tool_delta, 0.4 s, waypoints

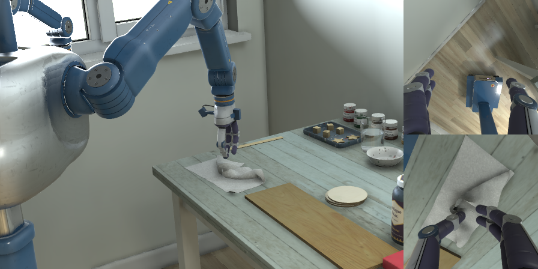R 24 691 1746, 1 100 0, 40 0 92, 18, tips 0 -18 145, 12 17 146, -12 17 146. L -484 572 2032, 0 100 0, 95 0 -31, 126, tips 0 75 145, 12 -74 147, -12 -74 147. Camera 759, -3 34 94, 100 8 0

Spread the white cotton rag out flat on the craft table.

R495519499500499469501t500500500i500501500m500501500 L500500500500500500500
